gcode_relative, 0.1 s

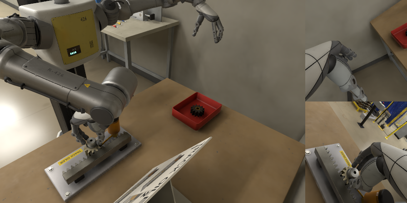R 577 -325 78, 0 2 -100, -93 -38 -1, 32, tips 15 26 134, 26 75 136, 7 75 135, -11 43 71. L 608 364 211, 0 0 -100, -100 0 0, 104, tips 9 10 133, 25 -112 135, 7 -113 135, -11 -113 131. Base. Camera 967 -545 542, -47 64 -61, 80 60 1

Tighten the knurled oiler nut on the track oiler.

T1 G91 G1 X-0.1 Y0.1 Z0.3 A0.4 B0.1 C12.4 S32.6
T2 G91 G1 X-0.1 Y0.4 Z-0.1
